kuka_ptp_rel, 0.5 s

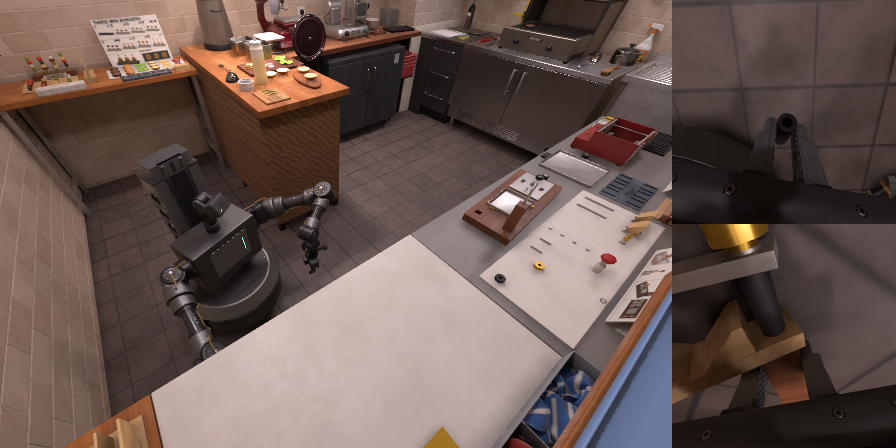R joints 76 22 -122 69 -32 -10 -63, 644 -212 22, 35 14 -93, -37 93 0, 32. L joints 116 38 -120 130 -67 7 53, 419 260 288, 0 0 -100, 82 -57 0, 17. Torso joints 51. Base. Camera 1041 -439 1580, -39 59 -71, 83 56 0

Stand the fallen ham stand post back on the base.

R: PTP_REL {A1 1.68, A2 0.94, A3 0.52, A4 2.36, A5 -1.49, A6 -0.45, A7 0.73}
R: GRIP(22.1)
L: GRIP(0.0)
